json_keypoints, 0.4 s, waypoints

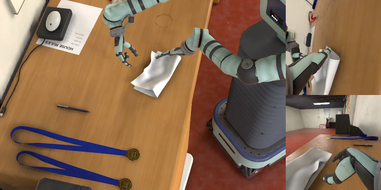R 550 -338 812, -37 60 -71, 85 53 0, 29, tips 13 11 104, 13 68 105, 5 37 63. L 404 -237 759, 35 30 -89, -41 90 15, 25, tips 47 -87 63, 22 -121 81, 4 -129 86. Camera 953 576 2253, -21 -45 -87, -85 52 -6
{"right": {"points": [595.0, -409.9, 896.5, 529.5, -350.6, 811.7, 571.1, -324.6, 811.9], "thumb": [12.5, 10.8, 104.3], "index": [12.9, 68.2, 105.3], "middle": [5.2, 36.7, 62.9]}, "left": {"points": [362.3, -273.7, 865.3, 394.5, -216.9, 762.1, 413.0, -257.4, 755.4], "thumb": [47.1, -87.0, 62.8], "index": [22.4, -120.5, 81.0], "middle": [3.9, -128.7, 86.0]}}

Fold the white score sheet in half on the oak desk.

{"right": {"points": [586.3, -402.5, 885.2, 518.6, -344.8, 800.2, 564.5, -316.2, 800.3], "thumb": [12.6, 5.8, 104.3], "index": [12.9, 73.2, 105.3]}, "left": {"points": [362.6, -273.6, 864.9, 394.8, -216.8, 761.8, 413.1, -256.9, 755.0], "thumb": [47.0, -87.2, 62.4], "index": [22.9, -119.9, 81.0], "middle": [4.2, -129.0, 86.1]}}
